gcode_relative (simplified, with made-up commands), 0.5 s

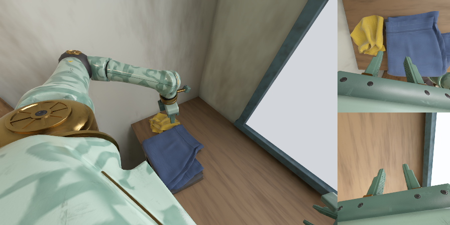R 423 -176 992, 42 18 -89, 91 0 42, 40. L 384 359 996, 16 7 -99, -43 -90 -13, 48. Base. Head 48 45. Camera 103 61 1430, 47 53 -71, 74 -67 0

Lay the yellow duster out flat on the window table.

T2 G91 G1 X3.7 Y36.1 Z-16.2 A-1.4 B1.5 C17.6 S50.2
